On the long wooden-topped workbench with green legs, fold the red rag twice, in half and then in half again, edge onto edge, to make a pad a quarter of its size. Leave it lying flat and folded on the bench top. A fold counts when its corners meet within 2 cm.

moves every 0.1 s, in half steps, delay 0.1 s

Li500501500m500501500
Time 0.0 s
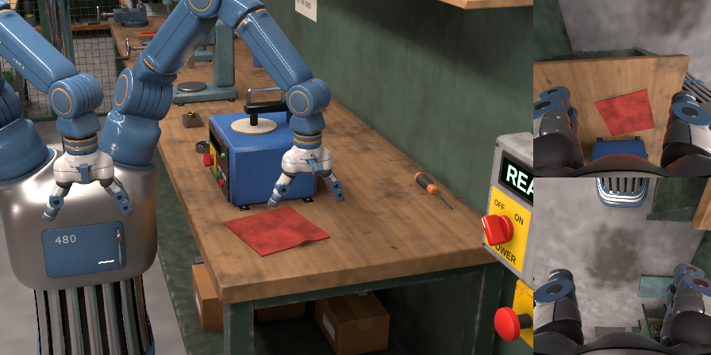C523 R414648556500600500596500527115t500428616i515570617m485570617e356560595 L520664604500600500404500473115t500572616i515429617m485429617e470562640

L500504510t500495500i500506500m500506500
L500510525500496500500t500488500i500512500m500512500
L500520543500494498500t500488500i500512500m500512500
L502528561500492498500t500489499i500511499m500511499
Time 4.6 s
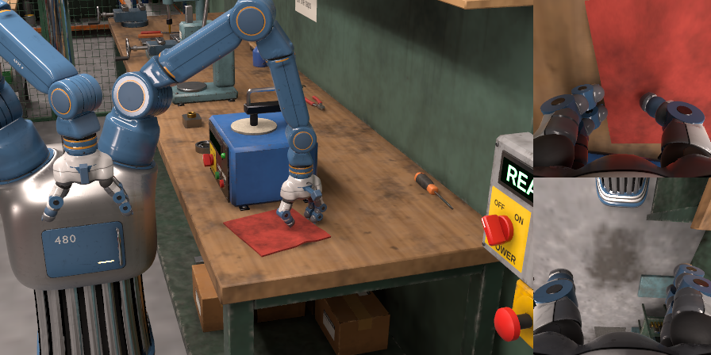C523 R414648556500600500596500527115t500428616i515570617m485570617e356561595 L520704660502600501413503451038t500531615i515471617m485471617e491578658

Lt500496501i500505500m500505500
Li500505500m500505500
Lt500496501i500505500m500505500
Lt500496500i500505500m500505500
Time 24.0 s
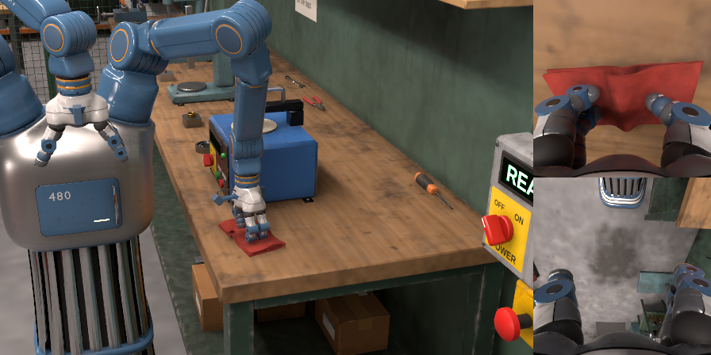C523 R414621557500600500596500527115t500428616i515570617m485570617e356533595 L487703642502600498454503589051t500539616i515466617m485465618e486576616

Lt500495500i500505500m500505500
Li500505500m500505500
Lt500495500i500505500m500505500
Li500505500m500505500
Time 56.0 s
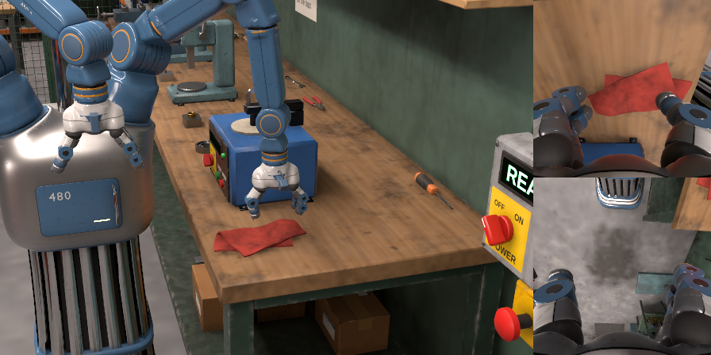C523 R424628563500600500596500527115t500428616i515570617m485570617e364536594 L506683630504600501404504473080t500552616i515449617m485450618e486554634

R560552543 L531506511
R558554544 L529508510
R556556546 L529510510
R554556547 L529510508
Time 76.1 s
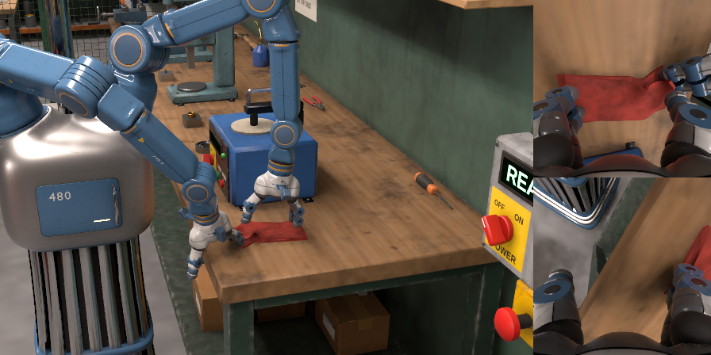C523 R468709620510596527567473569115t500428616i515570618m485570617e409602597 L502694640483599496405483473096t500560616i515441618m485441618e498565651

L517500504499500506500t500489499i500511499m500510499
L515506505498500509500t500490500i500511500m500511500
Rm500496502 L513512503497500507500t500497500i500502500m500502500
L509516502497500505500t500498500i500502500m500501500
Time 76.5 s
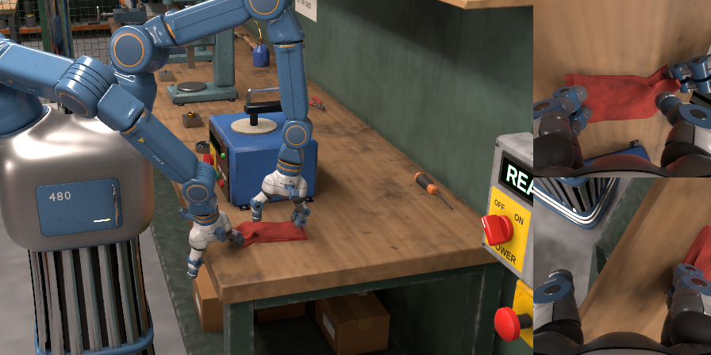C523 R468709620510596527567473569115t500428616i515570618m485570617e409602597 L506695641478597494406478473076t500550616i515452617m485451617e500568654

L506516501499500504500t500499500m500501500
L502518501t500495500i500504500m500504500
L500518500t500498500i500502500m500502500
L498514500t500498500
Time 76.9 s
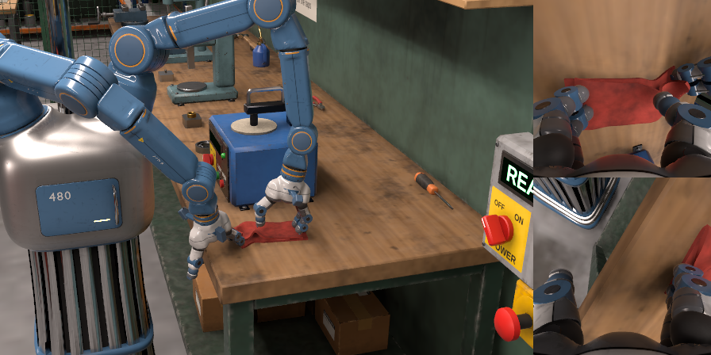C523 R468709620510596527567473569115t500428616i515570618m485570617e409601597 L506699641476597494407476473072t500548616i515453617m485452617e502572654

L500508500t500494500i500505500m500505500
Rm499496502 Lt500499500i500501500m500501500
Li500501500m500502500
R494502501 Lt500502500
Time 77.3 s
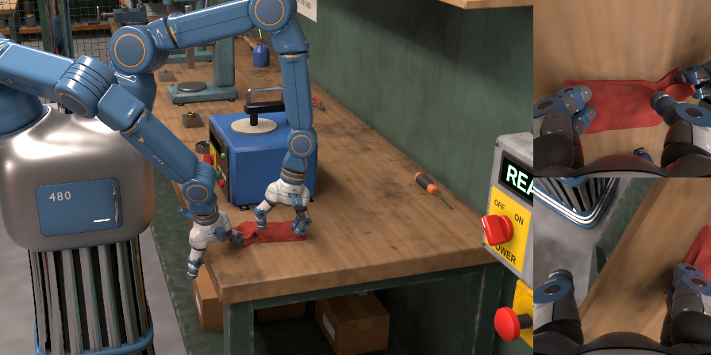C523 R468709620510596527567473569115t500428616i515570618m485570618e409601597 L506700641477597494407476473068t500545616i515455617m485454617e502573654

R488502503 L500502500m499501500
R482504502m500496502
R480502503
R480502503 Li501499500
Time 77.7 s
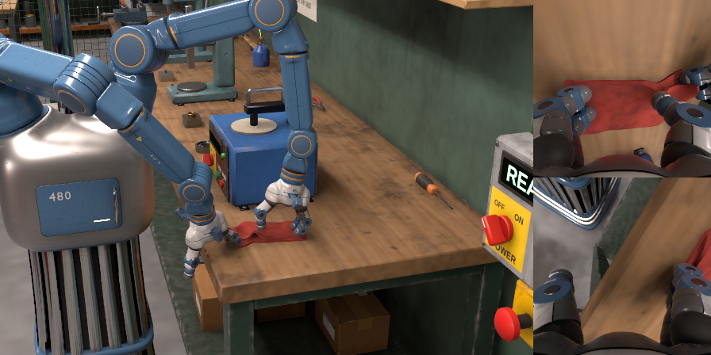C523 R464709620510596527567473569115t500428616i515570618m484572617e408600596 L506700641477597494407476473069t500547616i515455617m485454617e502573654

R480502503
R482502502m501495502
R485502499
R492502500m501494502
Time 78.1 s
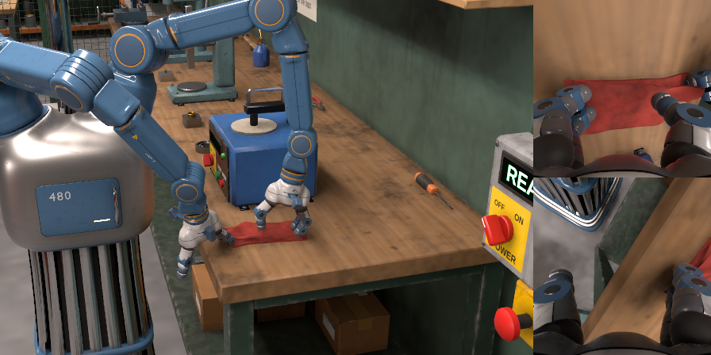C523 R461709621510596527567473569115t500428616i515570618m484571617e407598595 L506700641477597494407476473069t500547616i515455617m485455617e502573654

hold
R498502500
Rm501495502
hold
R498496500
R498490499
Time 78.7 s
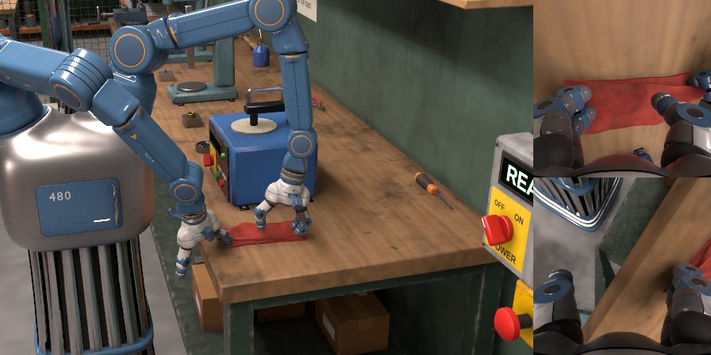C523 R461709621510596527567473569115t500428616i515570618m485570618e407597595 L506700641477597494407476473069t500547616i515455617m485455617e502573654

R496490491 Li501499501
R491490481m500498501
R487488470m499502499
R484484461m499504498
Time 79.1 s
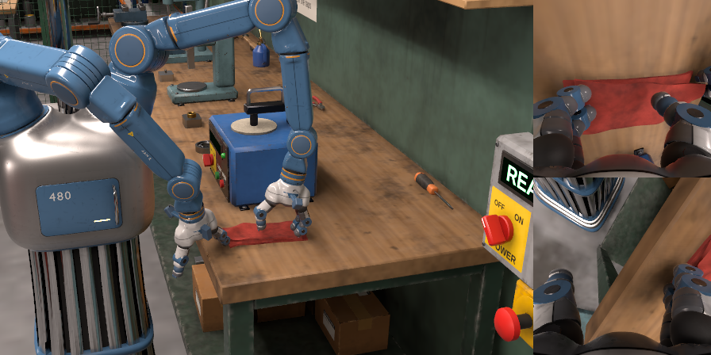C523 R459706617509596527567474569115t500428616i515570618m485567619e405595592 L506700641477597494407476473069t500547616i515455618m485455617e502573654

R482474457 Li501499500
R483462461
R489456472
R494458483
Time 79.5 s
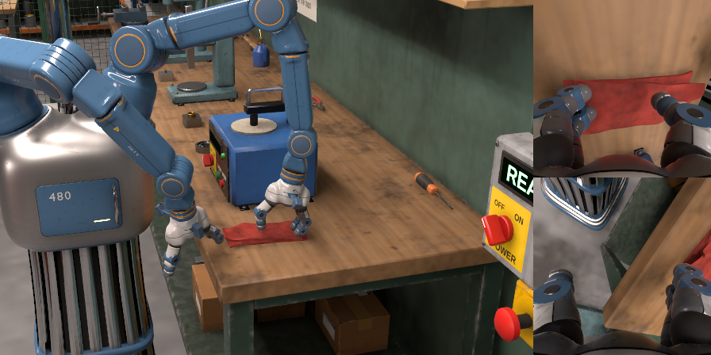C523 R455699608510596527567474569115t500428616i515570618m485570617e400589587 L506700641477597494407476473069t500547616i515455618m485455617e502573654

R496474493
Li501499499
R500500500 Lm499500500
hold
R500500502
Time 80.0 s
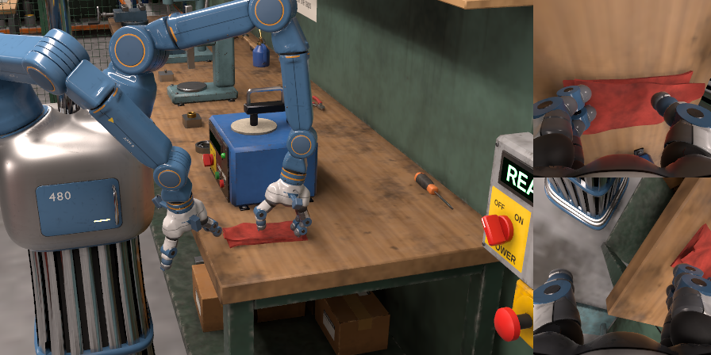C523 R455696607509596527567474569115t500428616i515570618m485570617e399586586 L506700641477597494407476473069t500547616i515454617m485455617e502573654

R497500513 Lm500499500
R493500524
R492502537
R493504549
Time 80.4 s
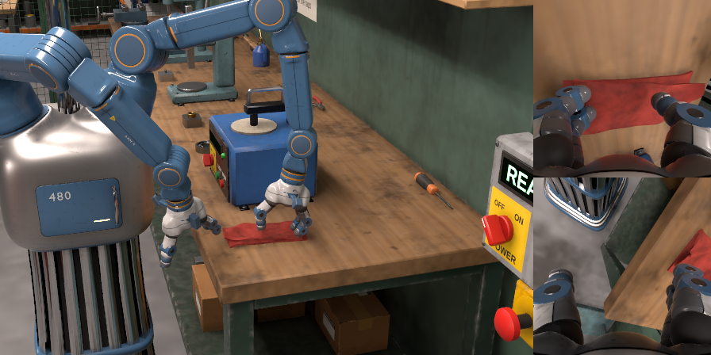C523 R454696612509596527567474569115t500428616i515570618m485570617e400585588 L506700641477597494407476473070t500547616i515454617m485455617e502573654

R495506555 Li501499501
R498508554
R502512551
R506516550
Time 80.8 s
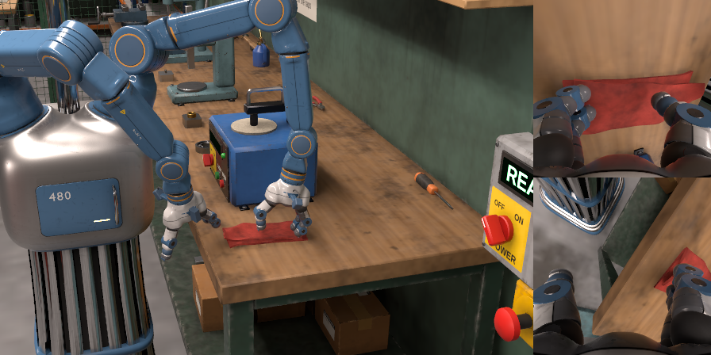C523 R453698624509596527567474570115t500428616i515570618m485570617e405583594 L506700641477597494407476473070t500547616i515454618m485454617e502573654

R514522542
R522526532
R520524514
R516518498 Lm499499500
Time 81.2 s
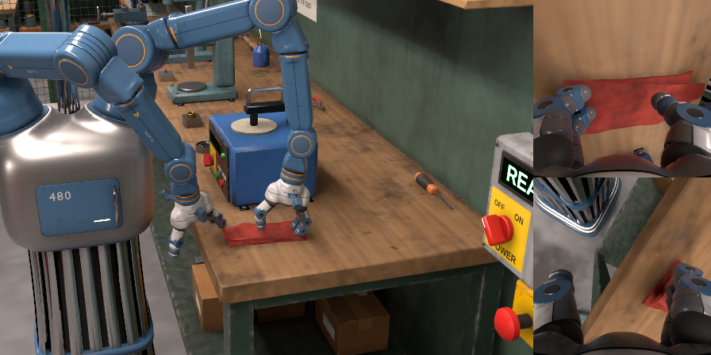C523 R457703631509596527567474570115t500428616i515570618m485570617e410588600 L506700641477597494407476473070t500547616i515454618m485455617e502573654

R514514490
R514514489
R514514489
R514512489
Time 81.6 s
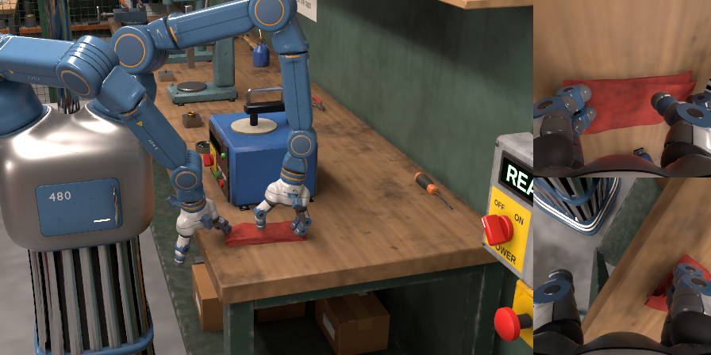C523 R460706628509596527567474569115t500428616i515570618m485571617e410593599 L506700641477597494407476473070t500547616i515454618m485454617e502573654

R512510491
R509510494 Li500500499m499500501
R503508497m500499501
hold
